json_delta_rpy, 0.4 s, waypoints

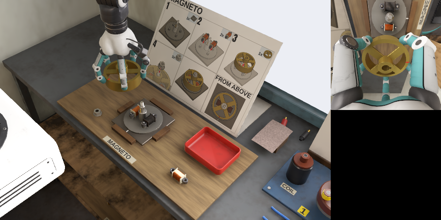R 528 208 149, 0 0 -100, -60 80 0, 103, tips 0 -61 147, 57 -18 147, 35 48 147, -34 48 147, -57 -18 147. Camera 40 -462 817, 49 50 -71, 70 -71 -1

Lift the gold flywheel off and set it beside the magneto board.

{"arm": {"position": {"x": 10.4, "y": 101.0, "z": -7.9}, "rotation": {"roll": 0.2, "pitch": -0.1, "yaw": 0.0}, "grip": 0.56, "thumb": {"thumb_x": 0.0, "thumb_y": 21.9, "thumb_z": -3.0}, "index": {"index_x": -32.1, "index_y": 10.7, "index_z": -7.0}, "middle": {"middle_x": -19.4, "middle_y": -28.6, "middle_z": -8.0}, "ring": {"ring_x": 19.2, "ring_y": -27.8, "ring_z": -7.0}, "little": {"little_x": 31.9, "little_y": 12.2, "little_z": -7.0}}}
